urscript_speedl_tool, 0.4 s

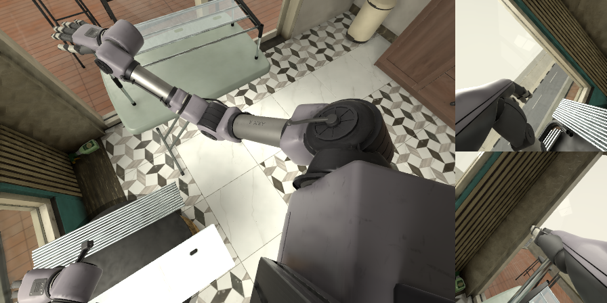R -447 470 517, -46 86 24, -80 -51 31, 30, tips 55 104 74, 30 143 97, 5 154 102, -20 145 97, -44 122 85. L -511 647 -139, -39 91 -16, 92 39 2, 96, tips 15 12 123, 26 -105 124, 5 -106 125, -16 -106 122, -40 -102 103. Camera 1464, 0 93 36, 100 0 0

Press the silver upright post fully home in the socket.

speedl(in_tool([-0.001, -0.005, 0.013, 0.00, 0.00, 0.00]), a=5) # right
rq_move(176) # right
set_thumb([0.000, 0.000, 0.000]) # right
set_index([0.000, 0.000, 0.000]) # right
set_middle([0.000, 0.000, 0.000]) # right
set_ring([0.000, 0.000, 0.000]) # right
set_little([0.000, 0.000, 0.000]) # right
speedl(in_tool([0.000, 0.000, 0.000, 0.00, 0.00, 0.00]), a=5) # left
rq_move(0) # left
set_thumb([0.000, 0.000, 0.000]) # left
set_index([0.000, 0.000, 0.000]) # left
set_middle([0.000, 0.000, 0.000]) # left
set_ring([0.000, 0.000, 0.000]) # left
set_little([0.000, 0.000, 0.000]) # left
